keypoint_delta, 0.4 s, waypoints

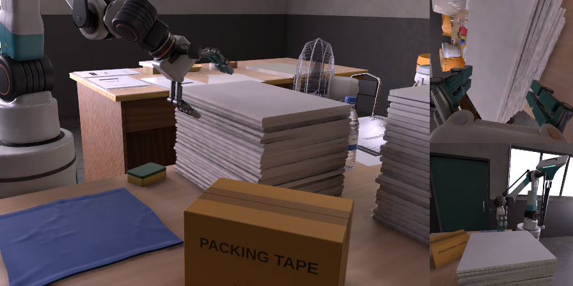R -6 199 1016, 62 68 39, -58 73 -36, 120. Camera 1362, 0 30 95, 100 -1 0

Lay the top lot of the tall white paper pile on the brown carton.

R501531500
